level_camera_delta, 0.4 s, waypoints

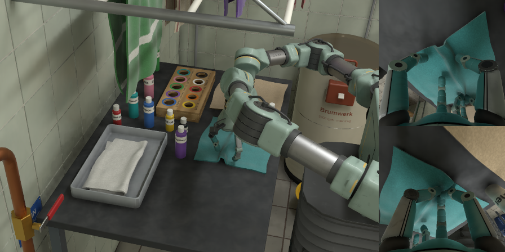R 200 1012 1458, 0 100 0, 97 0 -24, 1, tips 0 -10 143, 0 5 139, -9 4 143. L 155 997 1299, 0 100 -1, -97 0 23, 62, tips 0 39 146, 33 -20 146, -33 -19 146. Base. Camera 1027, 2 57 82, 100 -3 0

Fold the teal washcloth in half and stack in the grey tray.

R500504503501500500520t500522485i482485482m527485476 L501502500500500500495t500496500i497502500m503501500 B500500500
